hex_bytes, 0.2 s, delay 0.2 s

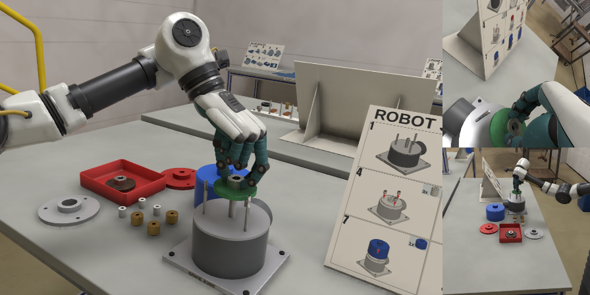R 42 229 520, 0 100 0, 88 0 -47, 19, tips 14 30 124, 23 63 124, 6 65 125, -10 43 56, -22 42 51. Base. Camera 387, 3 33 94, 100 -8 0

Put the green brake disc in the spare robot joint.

7FF80180E800800800F41800800800800800800800800800800800800800800800800800800
